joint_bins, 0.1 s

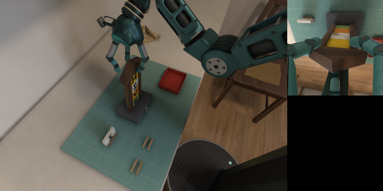R joints -5 29 95 49 -103 131, 517 142 272, -5 17 -99, -24 -96 -15, 60, tips 0 -37 153, 33 19 153, -35 20 153. Torso joints 798. Camera 216 394 664, 37 -41 -83, -74 -67 1

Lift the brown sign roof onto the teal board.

128 128 128 128 128 128 94 128 129 128 127 128 128 128 128 129 128
